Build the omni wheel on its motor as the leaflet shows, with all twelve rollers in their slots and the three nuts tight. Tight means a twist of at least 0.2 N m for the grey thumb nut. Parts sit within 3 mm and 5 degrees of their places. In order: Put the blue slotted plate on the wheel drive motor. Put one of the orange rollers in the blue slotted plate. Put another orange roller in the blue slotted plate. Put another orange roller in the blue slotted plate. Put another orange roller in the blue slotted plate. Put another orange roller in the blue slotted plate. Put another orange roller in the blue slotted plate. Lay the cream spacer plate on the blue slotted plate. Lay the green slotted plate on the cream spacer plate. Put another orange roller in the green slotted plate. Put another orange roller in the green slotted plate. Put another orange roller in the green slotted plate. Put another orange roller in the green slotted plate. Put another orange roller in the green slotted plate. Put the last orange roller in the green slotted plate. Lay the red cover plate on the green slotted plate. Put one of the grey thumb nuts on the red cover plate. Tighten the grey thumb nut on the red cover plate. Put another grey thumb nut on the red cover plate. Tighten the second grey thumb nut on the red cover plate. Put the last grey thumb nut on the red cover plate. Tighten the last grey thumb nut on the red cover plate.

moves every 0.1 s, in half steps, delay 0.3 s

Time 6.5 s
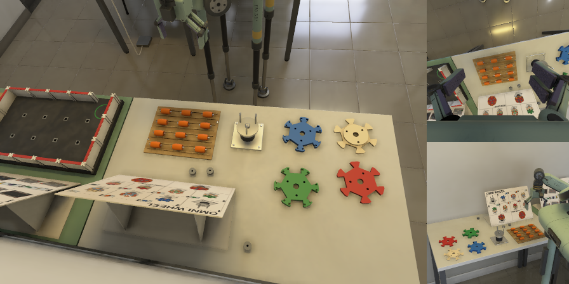C561 R458635410500600500593500464120e403616468

hold
R500494500
R500480500e500482500
R500464500e500464500
R500458500e498456500
R500466500e498464500
R500480500e500478500
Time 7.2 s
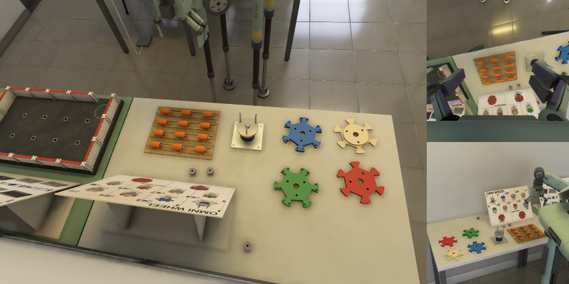C561 R458632410500600500593500464120e403615468

hold
hold
hold
hold
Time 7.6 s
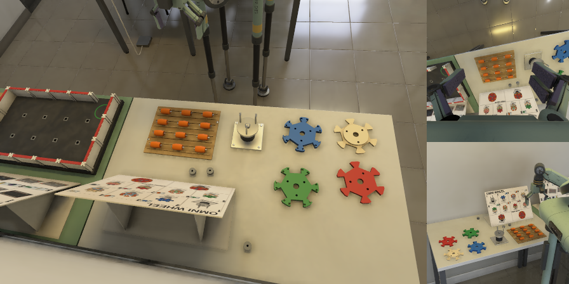C561 R458626410500600500593500464120e403608468

B500501502
B502507513
B505516531
B508525548
B509529556
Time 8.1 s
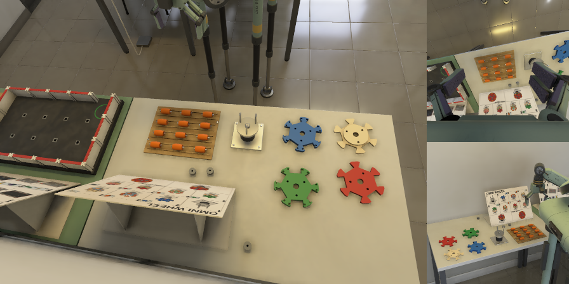C561 R458626410500600500593500464120e403608468

B508528554
B506522543
B504512525
hold
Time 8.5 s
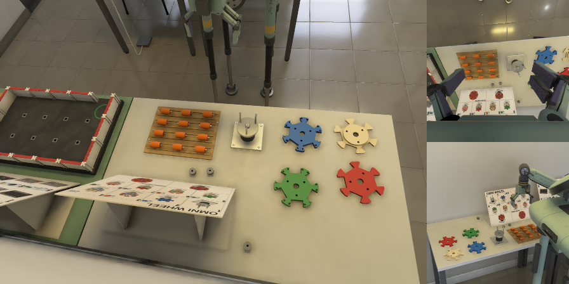C561 R486626399500600500597500477120e420608452

hold
hold
hold
hold
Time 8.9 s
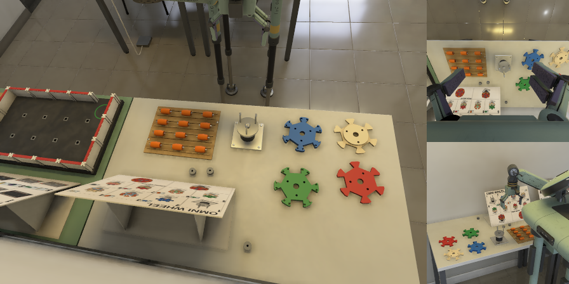C561 R499626396500600500599500483120e434607441

hold
hold
R502502498
R508510493500504500500
R517524487500512500500
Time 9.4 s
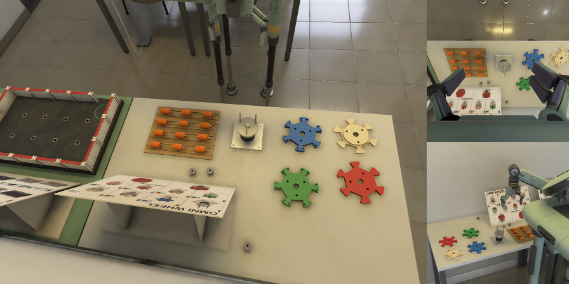C561 R498626396500600500599500483120e433608442

R536546477500522500500
R552566468500530500500
R566584461500538500500
R572594458498544500500
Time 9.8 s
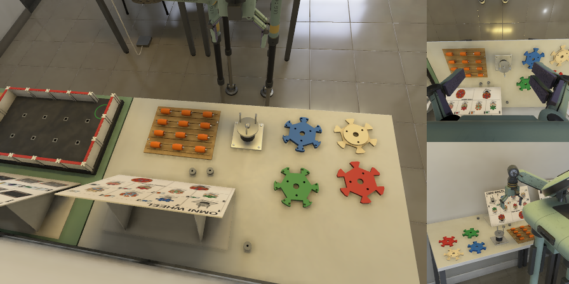C561 R500628395500600500598500479120e434608441

R575598457498546500500
R575598457498546498500e539532433
R575596457498546498500e541538431
R577596457498546498500e547540432
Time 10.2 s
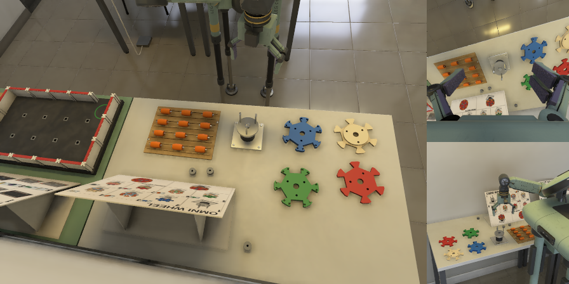C561 R512644387499600500589501455120e439608434

R575598455498546500500e552554429
R577602453498546500500e556560430
R575602455498546498500
R572598458498546498500
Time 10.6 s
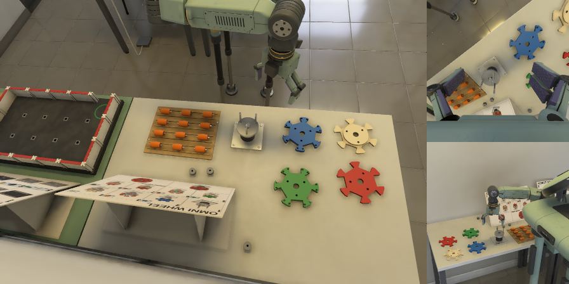C561 R527664379499600501570501429120e448613420

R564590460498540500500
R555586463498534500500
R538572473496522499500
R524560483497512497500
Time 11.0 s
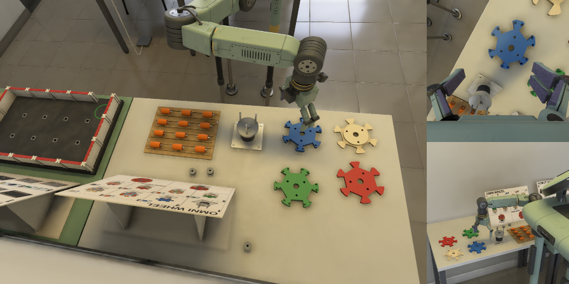C561 R543685369500600501543501410120e461623407

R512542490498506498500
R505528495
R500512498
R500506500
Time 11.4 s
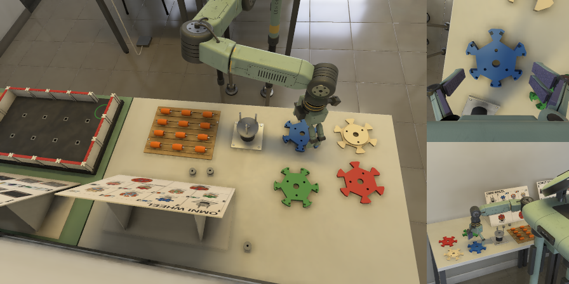C561 R551700364499600500527500404120e470630401

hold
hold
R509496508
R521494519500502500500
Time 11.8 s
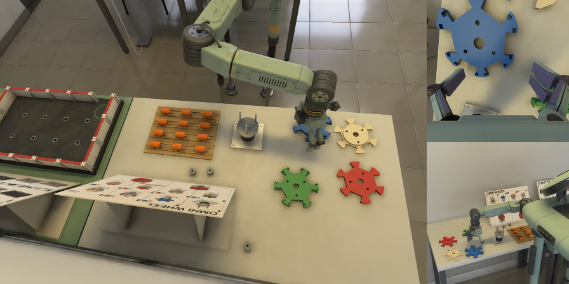C561 R552704363500600500526500403120e470632400

R538488533500504500500
R547486541500506500500
R542492535
R528506522500504500500
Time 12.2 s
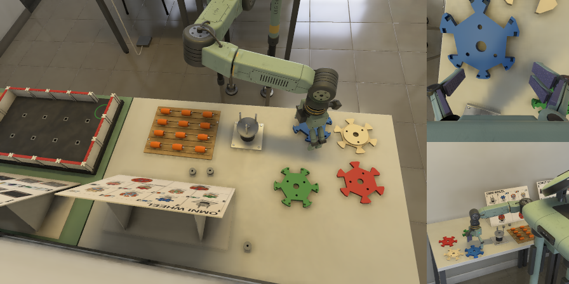C561 R554703365500600500525500403120e471632400

R514516509
R505518503
R502512500
hold
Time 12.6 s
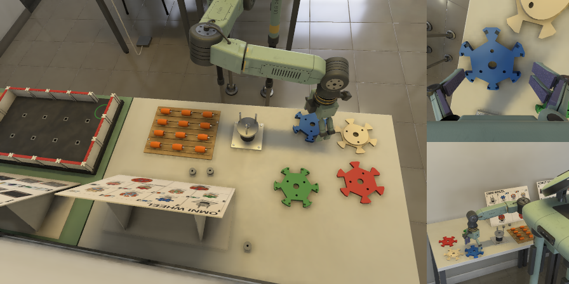C561 R562702371500600500522500402120e476631399

hold
hold
R500508500
R500514500
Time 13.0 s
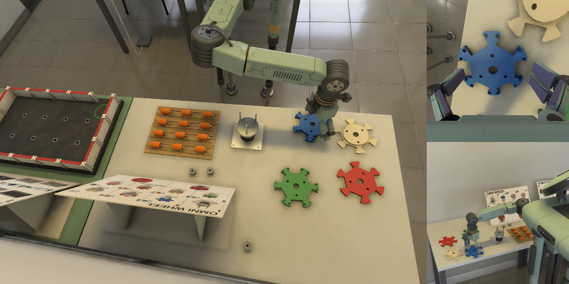C561 R562705372500600500522500402120e477632398

R498520498
R498520498
R498514498
hold
hold
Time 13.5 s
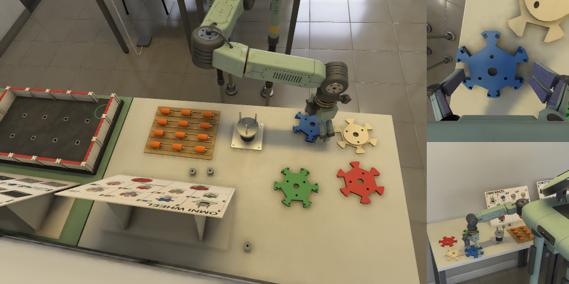C561 R562707372500600500522500402120e477633398

R500500500500500500460
R500500500500500500460
R500500500500500500460
R500500500500500500460
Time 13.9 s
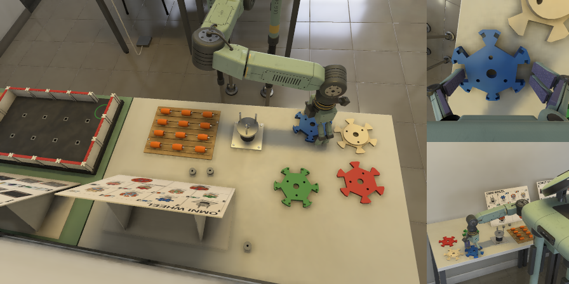C561 R562709371500600500522500402120e477634398

R500500500500500500460
R500500500500500500490
R500500500500500500490
R500500500500500500490
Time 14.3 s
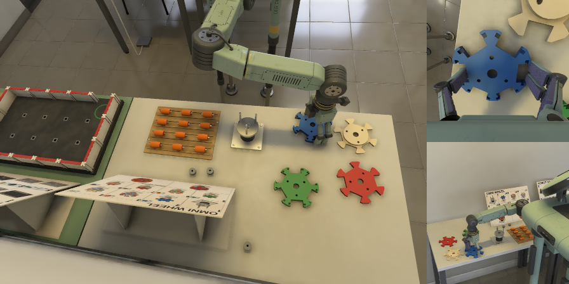C561 R562709371500600500522500402109e477634398

R500498500
R500486500
R500468500
R494438501500498500500
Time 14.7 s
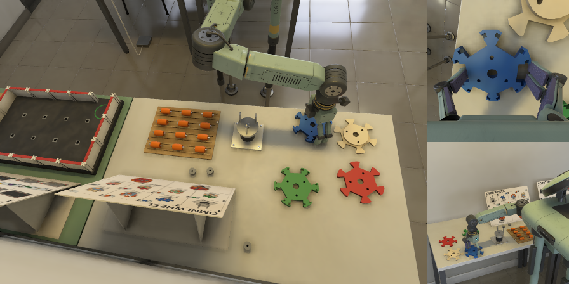C561 R562709371500600500522500402109e477634398

R485410501500496500500
R462396498500494500500
R436396493500494500500
R413410488502494500500
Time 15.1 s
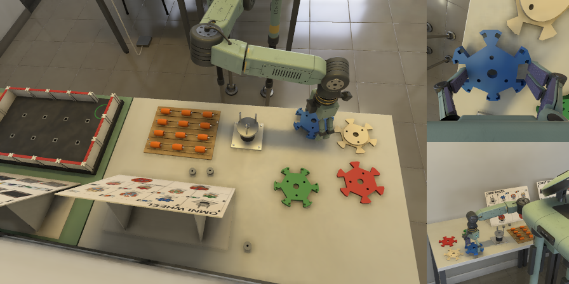C561 R561700371500600500522500403109e476631399

R399426483502494502500
R381442481502494502500
R373456483500494502500
R368466484500494500500
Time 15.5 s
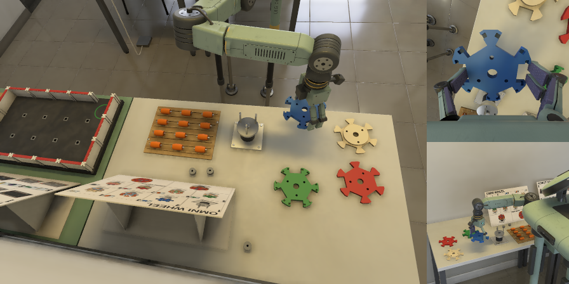C561 R547680370501600500527500404109e466621405

R376478488502492500500
R392490487
R410498489500494502500
R440508491500496502500
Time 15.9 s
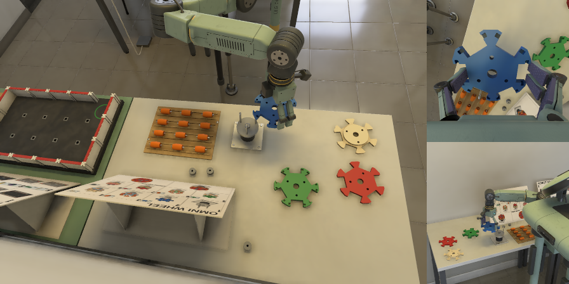C561 R522671366501600499531499405109e449619416

R462518494
R480524498
R494522501
R500512502
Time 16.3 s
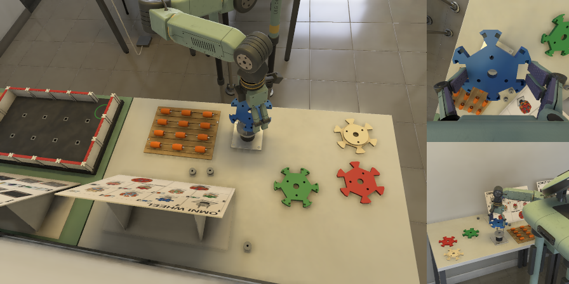C561 R506671364500600500535500406109e439621425

hold
R500500500
hold
hold
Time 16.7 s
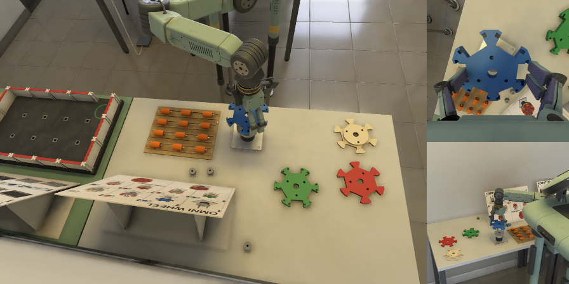C561 R504675364500600500534500406109e438623425

R500502500
R502504500
R502504500
R502504500
R500508502
R500510502
R500510502
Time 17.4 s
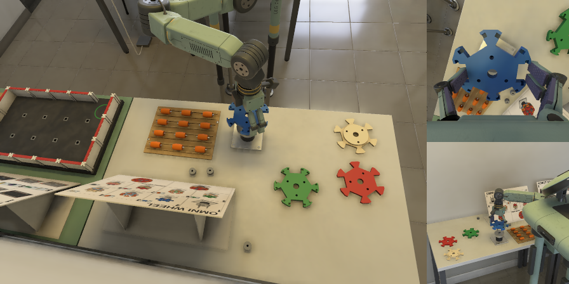C561 R504676364500600500534500406109e438623425

R500512500
R498512500
R498512500
R498512500
